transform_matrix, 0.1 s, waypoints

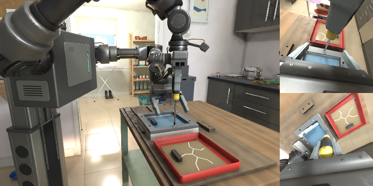R 531 -92 1107, 0 0 -100, 7 -100 0, 32. L 524 -75 1007, 32 -72 -61, -91 -40 0, 110. Base. Camera 474 -670 1216, -12 97 -23, 99 12 0
right matrix: 0.998 0.065 0.002 0.531 0.065 -0.998 -0.002 -0.092 0.001 0.002 -1.000 1.107; gripper: 0.032
left matrix: 0.248 -0.915 0.319 0.524 -0.562 -0.404 -0.722 -0.075 0.789 -0.001 -0.615 1.007; gripper: 0.110
base: 0.000 0.000 0.000

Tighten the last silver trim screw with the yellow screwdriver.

right matrix: 0.612 -0.791 0.000 0.533 -0.791 -0.612 0.001 -0.090 -0.001 -0.001 -1.000 1.103; gripper: 0.000
left matrix: 0.248 -0.915 0.318 0.525 -0.562 -0.404 -0.722 -0.075 0.789 0.000 -0.614 1.008
